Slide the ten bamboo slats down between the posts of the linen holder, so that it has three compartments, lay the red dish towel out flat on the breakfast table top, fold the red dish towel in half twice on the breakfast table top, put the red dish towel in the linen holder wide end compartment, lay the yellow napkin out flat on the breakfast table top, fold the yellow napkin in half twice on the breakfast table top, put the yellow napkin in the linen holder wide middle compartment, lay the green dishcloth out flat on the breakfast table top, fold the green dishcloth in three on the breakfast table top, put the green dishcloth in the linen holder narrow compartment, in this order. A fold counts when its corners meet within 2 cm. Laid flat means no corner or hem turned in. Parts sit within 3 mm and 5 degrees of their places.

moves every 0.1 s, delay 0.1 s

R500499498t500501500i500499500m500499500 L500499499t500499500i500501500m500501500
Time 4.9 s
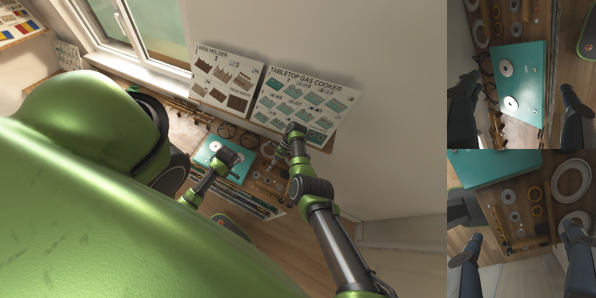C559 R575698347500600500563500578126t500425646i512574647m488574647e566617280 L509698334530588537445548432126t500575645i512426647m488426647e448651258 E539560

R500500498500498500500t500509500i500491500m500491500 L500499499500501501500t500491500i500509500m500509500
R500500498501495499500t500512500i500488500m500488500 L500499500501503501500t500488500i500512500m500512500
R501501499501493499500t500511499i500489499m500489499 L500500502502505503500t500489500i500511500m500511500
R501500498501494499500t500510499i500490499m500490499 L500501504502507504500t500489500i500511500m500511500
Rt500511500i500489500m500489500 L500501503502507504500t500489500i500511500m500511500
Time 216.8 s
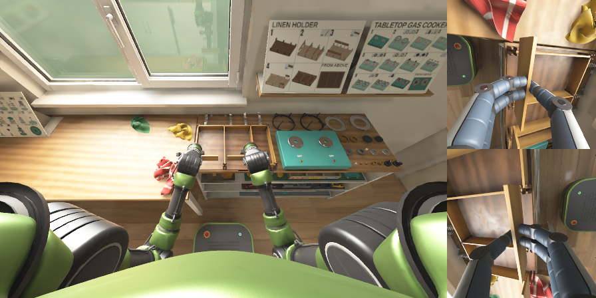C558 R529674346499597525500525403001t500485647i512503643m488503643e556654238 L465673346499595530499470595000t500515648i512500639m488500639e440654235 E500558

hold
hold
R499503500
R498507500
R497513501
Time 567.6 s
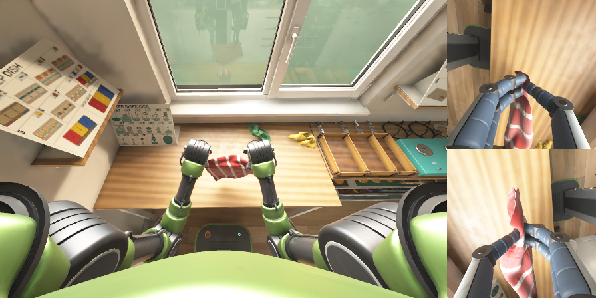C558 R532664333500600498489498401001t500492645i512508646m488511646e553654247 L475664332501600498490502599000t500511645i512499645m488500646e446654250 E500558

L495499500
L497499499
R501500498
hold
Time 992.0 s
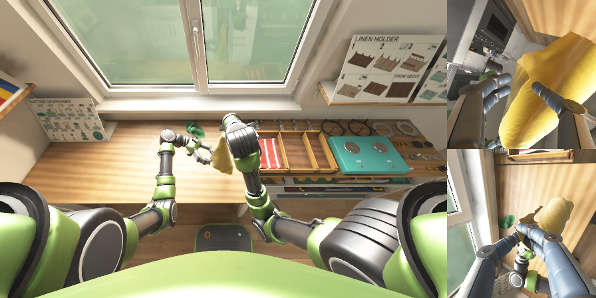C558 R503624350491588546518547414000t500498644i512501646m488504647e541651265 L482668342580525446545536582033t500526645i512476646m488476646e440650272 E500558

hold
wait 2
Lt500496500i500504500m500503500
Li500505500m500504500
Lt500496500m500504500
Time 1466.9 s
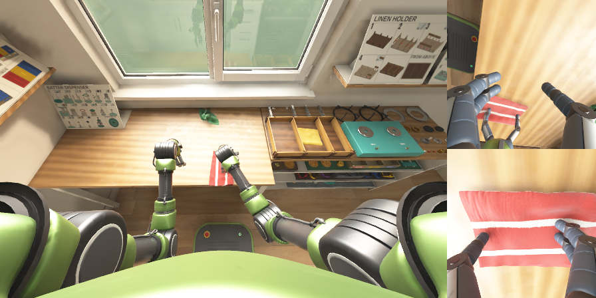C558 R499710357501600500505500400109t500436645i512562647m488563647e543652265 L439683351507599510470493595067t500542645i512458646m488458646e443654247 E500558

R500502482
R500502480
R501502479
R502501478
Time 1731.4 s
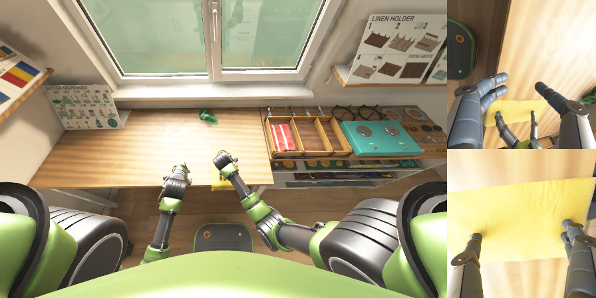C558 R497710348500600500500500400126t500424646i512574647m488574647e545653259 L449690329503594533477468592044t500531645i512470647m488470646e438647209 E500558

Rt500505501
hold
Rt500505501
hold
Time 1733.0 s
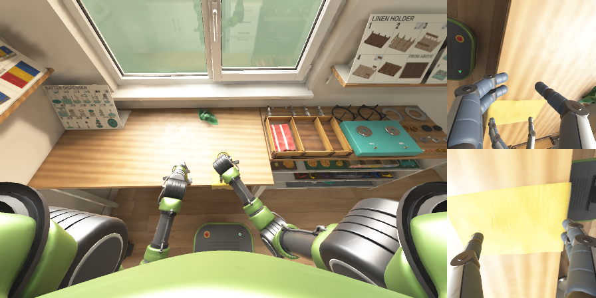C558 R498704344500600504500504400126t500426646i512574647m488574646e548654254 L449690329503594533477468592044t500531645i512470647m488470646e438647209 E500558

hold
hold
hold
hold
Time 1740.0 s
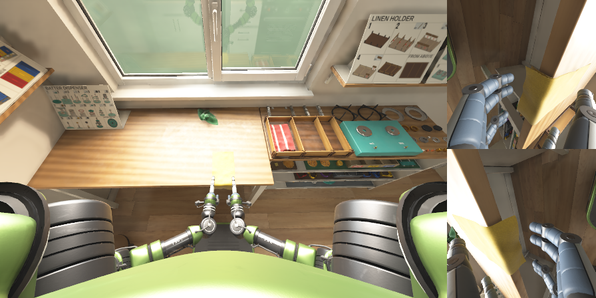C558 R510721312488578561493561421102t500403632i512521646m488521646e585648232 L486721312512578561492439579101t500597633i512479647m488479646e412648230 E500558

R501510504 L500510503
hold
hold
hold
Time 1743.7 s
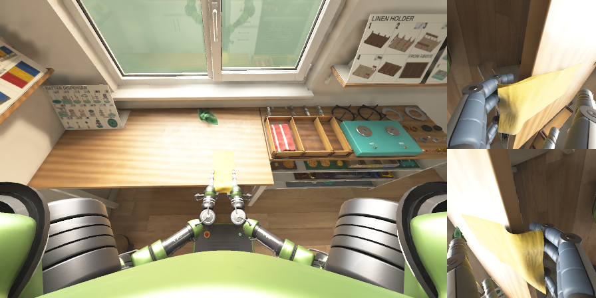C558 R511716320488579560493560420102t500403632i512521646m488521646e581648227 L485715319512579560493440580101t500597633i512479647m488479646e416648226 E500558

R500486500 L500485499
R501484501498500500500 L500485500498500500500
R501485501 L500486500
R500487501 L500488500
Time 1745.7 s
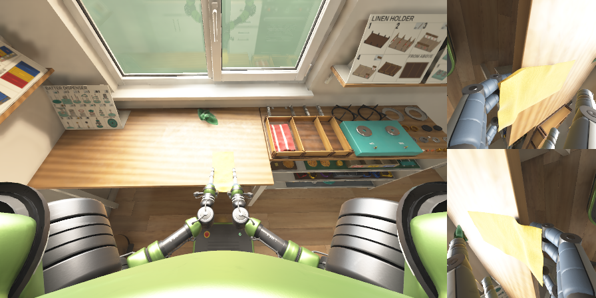C558 R511708319488581558493557418102t500403632i512521646m488521646e584647225 L485708319513581558493443582101t500597633i512479647m488479646e414647223 E500558

Lt500483510
Lt500480510i500501500
Lt500468511
Lt500468509
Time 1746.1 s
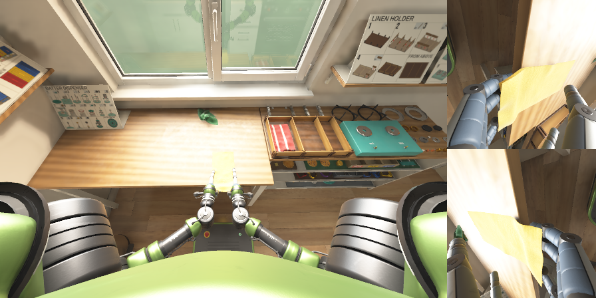C558 R511708319488581558493557418102t500403632i512521646m488521646e584647225 L485708319513581558493443582079t500577644i512480646m488480646e414647223 E500558

Lt500467505
Lt500467501
Lt500467497
Lt500468494
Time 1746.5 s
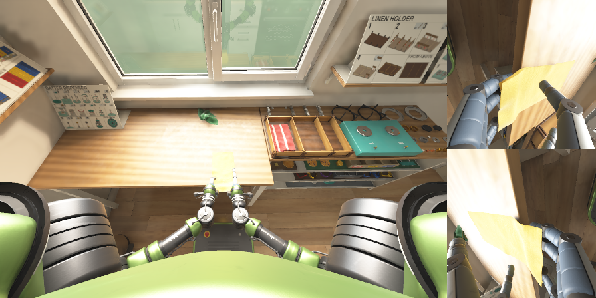C558 R511708319488581558493557418102t500403632i512521646m488521646e584647225 L485708319513581558493443582037t500534651i512480646m488481646e414647223 E500558

Lt500473491
hold
hold
Rt500510507i500498501m500498501
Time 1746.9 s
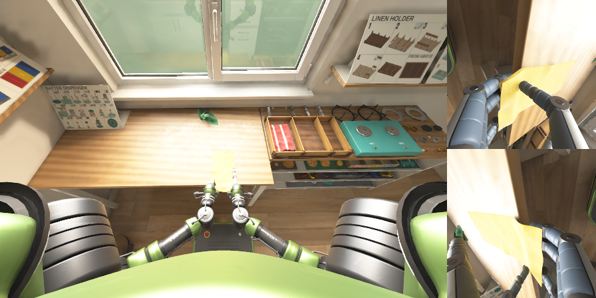C558 R511708319488581558493557418102t500403632i512521646m488521646e584647225 L485708319513581558493443582006t500503643i512480646m488481646e414647223 E500558

Rt500522513i500498500
Rt500514508
Rt500523510i500499500m500499500
Rt500532509
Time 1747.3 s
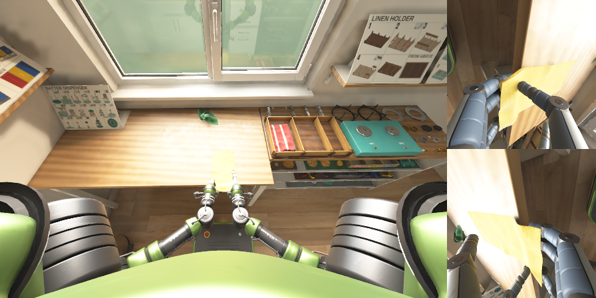C558 R511708319488581558493557418083t500420643i512520646m488520647e584647225 L485708319513581558493443582004t500502642i512480646m488481646e414647223 E500558

Rt500533508
Rt500533504
Rt500533499
Rt500533496
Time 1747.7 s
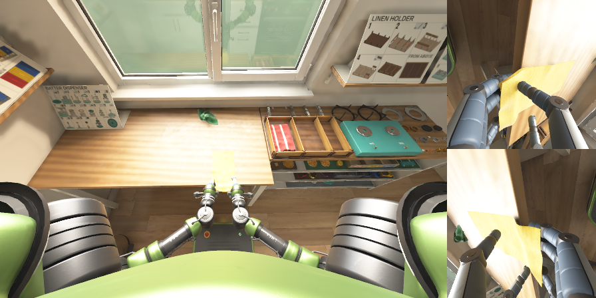C558 R511708319488581558493557418042t500460652i512520647m488520647e584647225 L485708319513581558493443582004t500502642i512480646m488481646e414647223 E500558

Rt500529493
Rt500521492
Rt500513494
Rt500506496
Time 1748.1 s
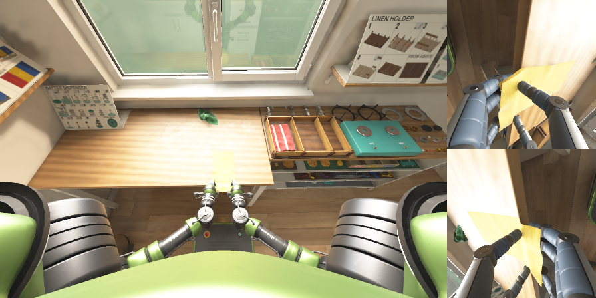C558 R511708319488581558493557418008t500495645i512519647m488520647e584647225 L485708319513581558493443582004t500502642i512480646m488481646e414647223 E500558

hold
hold
R499501495t500498503i500495500m500494500 L500500494t500502503i500505500m500504500
R498501490 L501501490
Rt500499503i500494500m500494500 L501501490t500501503i500505500m500504500
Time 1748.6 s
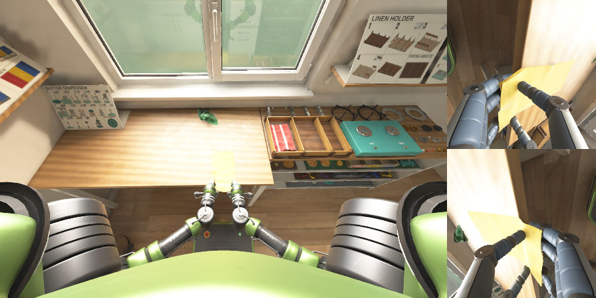C558 R511708319488581558493557418004t500498643i512519647m488519647e584647225 L485708319513581558493443582004t500502643i512481647m488481646e414647223 E500558

R499501493t500502501i500494500m500494500 Lt500498501i500505500m500504500
Ri500494500m500494500 Li500505500m500504500
Ri500494500m500494500 Lt500498500i500505500m500504500
Ri500494499m500493499 Li500505500m500505500
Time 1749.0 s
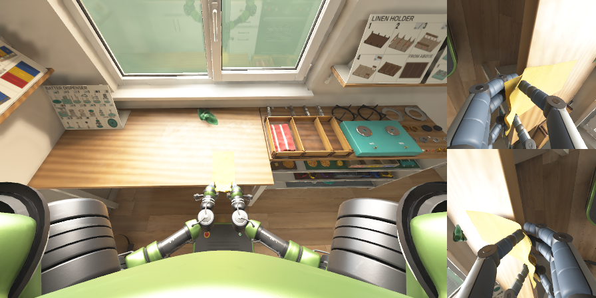C558 R511709316488581558493557418000t500497646i512512647m488512647e586647226 L486708317513581558493443582000t500503645i512487647m488486646e412647224 E500558

Ri500493499m500492499 Li500506500m500505500
Ri500493499m500492499 Li500506500m500505500
R500499500i500493499m500491498 Li500507499m500506499
Ri500492499m500495498 Li500508499m500507499
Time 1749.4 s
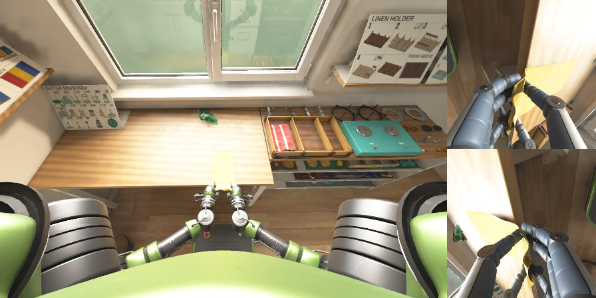C558 R511709316488581558493557418000t500495647i512508648m488508649e586647226 L486708317513581558493443582000t500504646i512491648m488489647e412646224 E500558

Rt500510496i500493497m500491496 Li500509498m500507499
Rt500521488i500484491m500482491 Li500508498m500507499
Rt500531480i500476486m500474486 Li500504498m500508499
Rt500532478i500474485m500472484 Lt500490496i500509496m500507497
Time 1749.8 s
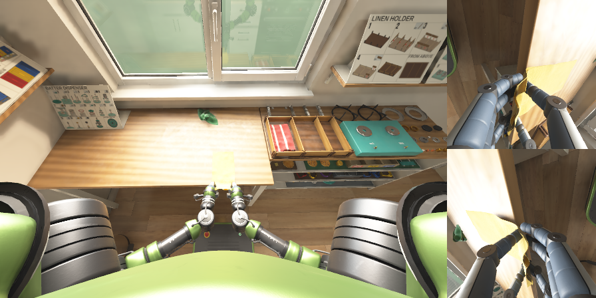C558 R511709316488581558493557418000t500495647i512507648m488507648e586647226 L486708317513581558493443582000t500506647i512494649m488492648e412647224 E500558

Lt500479488i500518491m500516491
Lt500469480i500526486m500524486
Lt500467478i500528484m500526485
Lt500468478
hold
R500499500499500500500 L500499500499500500500
R500496502497500500500 L500496501497500500500
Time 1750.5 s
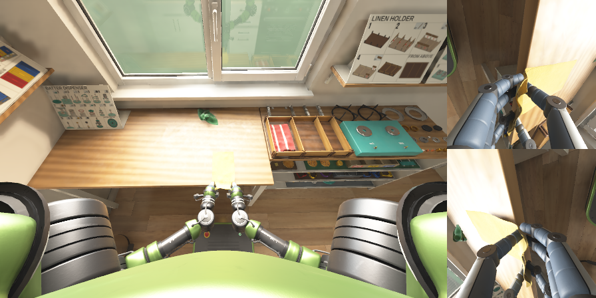C558 R511709316488581558493557418000t500496646i512506647m488506648e586647226 L486708317513581558493443582000t500504646i512495648m488494647e412647224 E500558

R500492504495500500500 L500492504495500500500
R501487508493500500500 L500487508493500500500
R502483511491499500500 L500483511491501500500
R502482514490499500500 L500482513490501500500t500469479
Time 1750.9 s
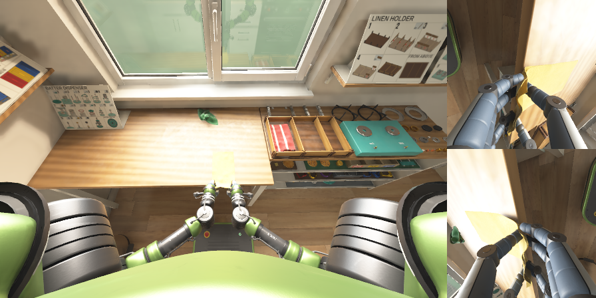C558 R511706318488584553493553415000t500496646i512506647m488506648e584647225 L486706318513584553493447585000t500504646i512495648m488494647e413647223 E500558

R501482516489499500500 L500482515489501500500
R501483518487499500500 L500483516487501500500
R501483521486499500500 L499483519486501500500
R501483523485498500500 L499483522485502500500
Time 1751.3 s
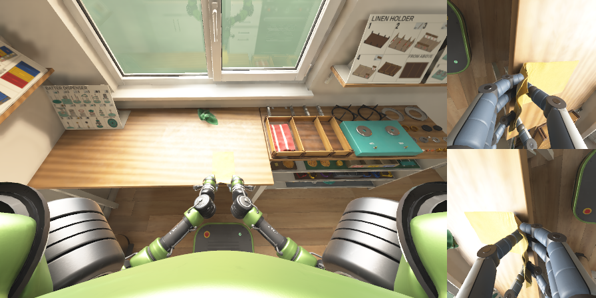C558 R511701322487590542494541409000t500496646i512506647m488506648e578648222 L486701323513590542494459591000t500504646i512495648m488494647e419648222 E500558

R500484525484498500500 L499484525484502500500
R501486526484497500500 L499486528484503501500
R501489527483497500500 L499489530483503501500
R500492529483497500500 L500492531483503500500
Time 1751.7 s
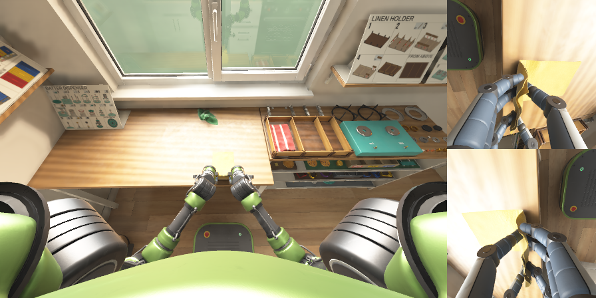C558 R511697330486596525496525403000t500496646i512506647m488506648e568651226 L486696330514596526496475597000t500504646i512495648m488494647e430651226 E500558

R500495530483497500500 L499494531483503500500
R499496531483497500500 L499496530483503500500
R499496531483497500500 L498497530483503500500
R499497531484498499500 L498498530484502500500
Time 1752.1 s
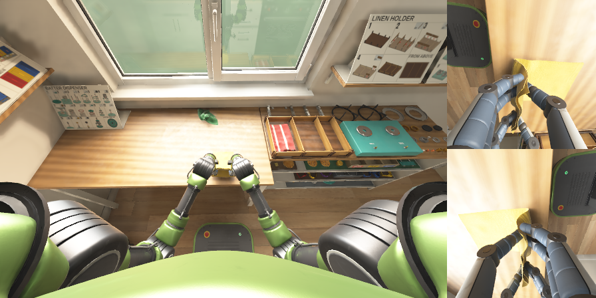C558 R511695339486599507499507400000t500496646i512506647m488506648e557654239 L486695339514599507499493600000t500504646i512495648m488494647e440654239 E500558

R500498530484498500500 L498498530484502500500
R501501528485498500500 L498500528485502500500
R501503526486498500500 L499503527486502500500
R501507524487498500500 L499507525487502500500
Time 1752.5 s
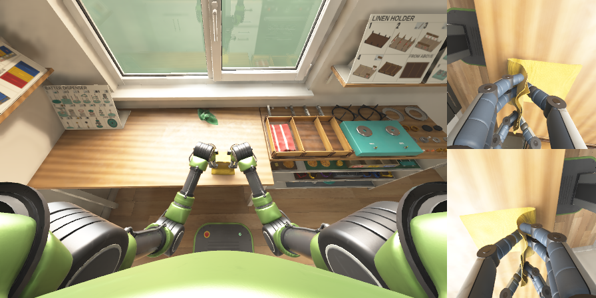C558 R511695347486599491501491400000t500496646i512506647m488506648e550654255 L485695347515599491501509600000t500504646i512495648m488494647e447654255 E500558

R501509523488498500500 L499510525488502501500
R501511523489498500500 L499511524489502501500
R502512524489499500500 L499511523489502500500
R502512524490499500500 L499511522490501500500
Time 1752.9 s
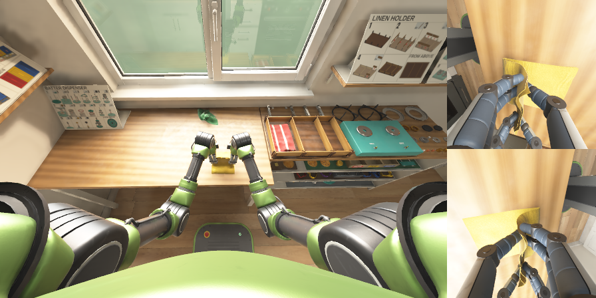C558 R511698355486596475504476403000t500496646i512506647m488506648e546651268 L485698356514596475504524597000t500504646i512495648m488494647e451651269 E500558

R502511522491499499500 L499510521491501500500
R502510520491499499500 L499510520491501500500
R502510518492499499500 L499509518492501500500
R502509515493499500500 L499508514493501500500
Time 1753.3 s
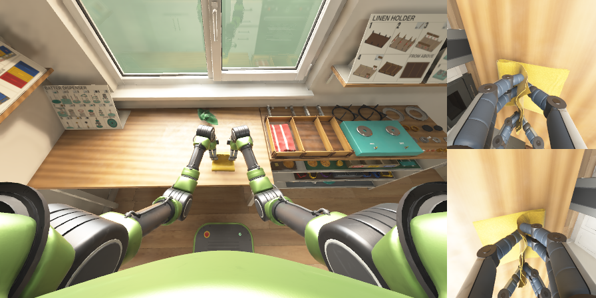C558 R511702362487593465505465406000t500496646i512506647m488506648e543647280 L485701362514593465505535594000t500504646i512495648m488494647e453647280 E500558

R502507511495499500500 L499506510495501501500
R502504506 L499504505
L499502502
R501501500
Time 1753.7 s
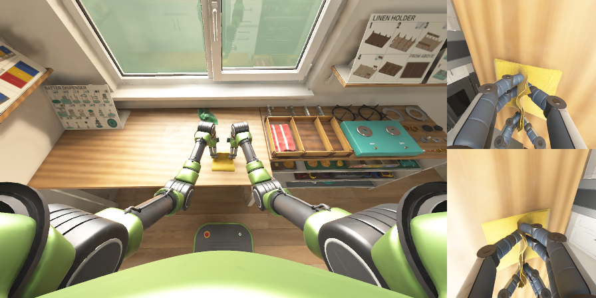C558 R511704365487590459506460409000t500496646i512506647m488506648e542643288 L485703365513590459506541591000t500504646i512495648m488494647e455643288 E500558

hold
hold
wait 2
R501501501499501500500 L499501500499499500500
R501501503498500500500 L499502502498500500500
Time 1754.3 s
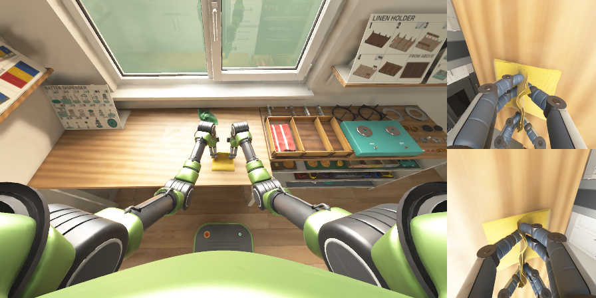C558 R511704366487590459506460409000t500496646i512506647m488506648e542643289 L485703366513590459506540591000t500504646i512495648m488494647e455643288 E500558

R501502505497500499500 L499503503
R501503505497500499500 L499503504497500500500
R501504505497500499500 L498503504
R501503504 L498502504497500500500
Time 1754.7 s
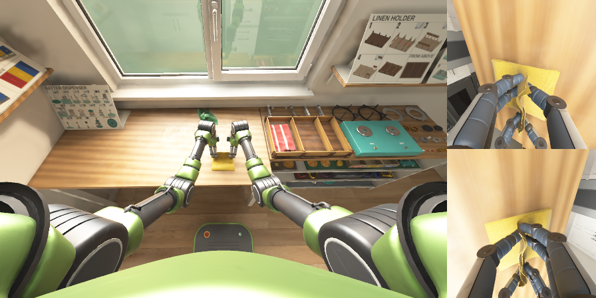C558 R511705367487589457506457410000t500496646i512506647m488506648e541641292 L485704367513589457506543590000t500504646i512495648m488494647e455641291 E500558

R501502503499500500500
hold
hold
hold
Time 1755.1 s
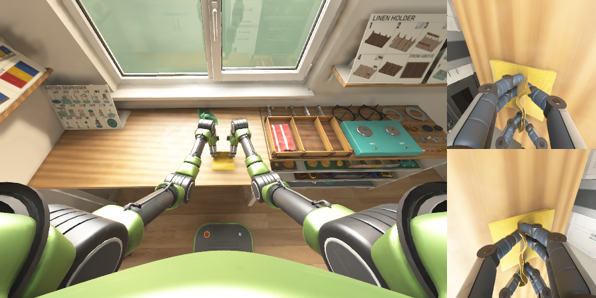C558 R511705368487588455507455411000t500496646i512506647m488506648e541639294 L485705368513588454507545589000t500504646i512495648m488494647e456640293 E500558

hold
R501500500504501499500t500527482i500479488m500478487 L499501500504499501500t500473482i500522487m500521488
R501500501508501499500t500506493i500497496m500496495 L499500501508499501500t500494493i500503495m500503496
R501499502513502499500t500483499i500515499m500515499 L499499503513498501500t500517499i500482499m500484499
R501498503516502500500t500477500i500522500m500522500 L499498504517498500500t500523500i500475500m500477500
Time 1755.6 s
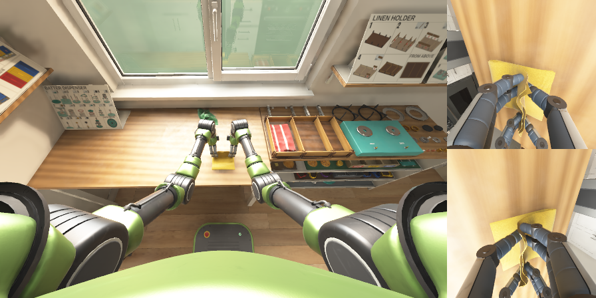C558 R511705369487589456506456410000t500495646i512506647m488506647e541640293 L485705368513589456506544590000t500505646i512495647m488494647e455640292 E500558

R500497504518503500500t500472501i500526501m500525501 L500498504519497500500t500528501i500473501m500475501
R500497505519503500500t500484500i500515500m500515500 L500498505519497500500t500516500i500485500m500486500
R500498506518503500500t500493500i500507500m500506500 L500497505518497500500t500506500i500495500m500494500
R500498506517502500500t500499500i500501500 L500498506517498500500m500499500
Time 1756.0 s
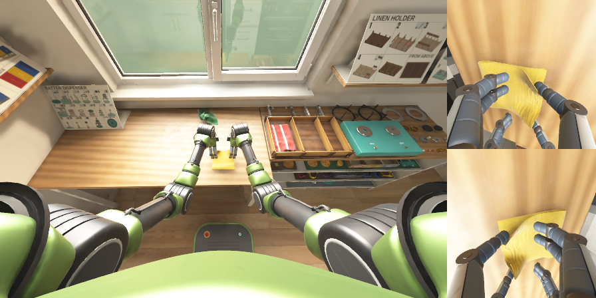C558 R511705371487596474504474403044t500469645i512530646m488530647e543645285 L485704371514596475503525597045t500531645i512469647m488470646e454645284 E500558

R500498505514502500500 L500498505514498500500
R500497504511501500500 L500499504510499500500
L499499502506499500500
R501499501
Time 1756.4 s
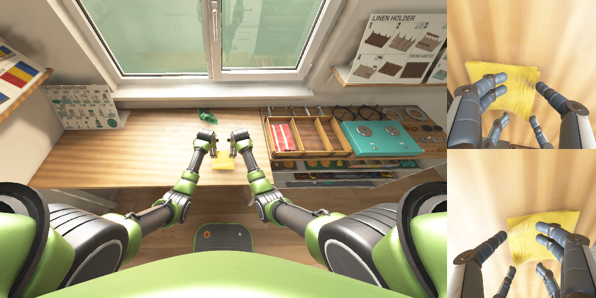C558 R511704374486599490501490400046t500467645i512531646m488531647e544648278 L485704373514599490501510600046t500532645i512469647m488469646e453648277 E500558

hold
hold
hold
hold
hold
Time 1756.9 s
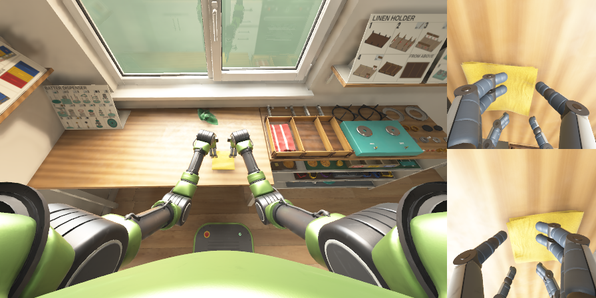C558 R511704374486599493501493400046t500467645i512531646m488531647e544648277 L484704373514599493501507600046t500532645i512469647m488469646e453648276 E500558

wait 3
R499497501 L500498500
R499495502 L500495502501500500500
R500491504501500500500 L500491503
R500488504502500500500 L500487504502500500500
R501486501 L499485502502500500500
